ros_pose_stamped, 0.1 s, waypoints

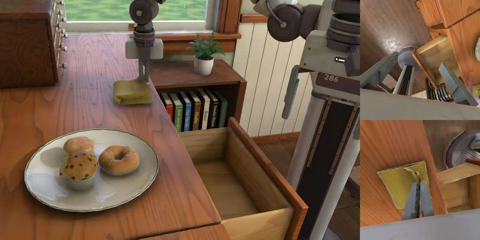R 258 -581 939, 0 0 -100, -62 78 0, 5. L 513 -47 1108, 0 0 -100, 0 -100 0, 104. Camera 1045 -46 1369, -77 -39 -51, -48 87 6
right_pose: {position: {x: 0.2577, y: -0.5811, z: 0.9393}, orientation: {x: 0.328, y: -0.945, z: -0.001, w: 0.000}}
right_gripper: {position: 0.0054}
left_pose: {position: {x: 0.5126, y: -0.0472, z: 1.1078}, orientation: {x: -1.000, y: 0.000, z: 0.001, w: 0.001}}
left_gripper: {position: 0.1040}

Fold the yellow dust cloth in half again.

right_pose: {position: {x: 0.2483, y: -0.5713, z: 0.9440}, orientation: {x: 0.328, y: -0.945, z: -0.002, w: 0.000}}
right_gripper: {position: 0.0069}
left_pose: {position: {x: 0.5128, y: -0.0466, z: 1.1079}, orientation: {x: -1.000, y: 0.000, z: 0.000, w: 0.000}}
